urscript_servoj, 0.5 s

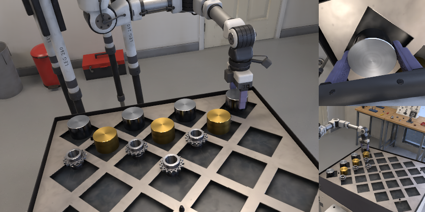R joints -80 90 90 99 90 83 96, 712 257 32, 11 -5 -99, 90 -41 12, 75. Torso joints 679. Base. Camera 1230 -342 676, -66 37 -65, 55 83 -8
servoj([-1.4015, 1.5642, 1.5730, 1.7252, 1.5635, 1.4524, 1.6778])
rq_move(81)
set_torso([0.679])
set_base([0.000, 0.000, 0.0000])

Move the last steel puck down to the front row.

servoj([-1.4029, 1.5592, 1.5734, 1.7285, 1.5684, 1.4506, 1.6761])
rq_move(105)
set_base([0.000, 0.000, 0.0001])
